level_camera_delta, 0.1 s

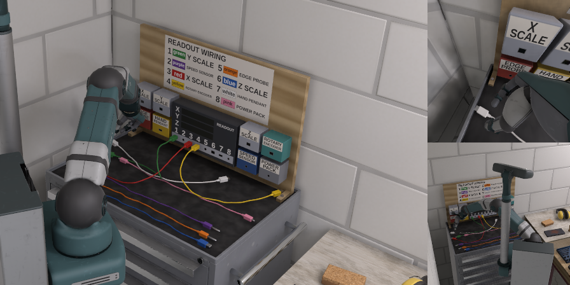R -243 1065 1981, -48 87 14, 69 28 67, 19, tips 10 7 124, 20 43 118, 5 40 64. Base. Camera 1118, 3 48 88, 100 -6 0

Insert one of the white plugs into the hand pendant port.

R490522510500509507501t500500500i500500500m500500501 B500500500
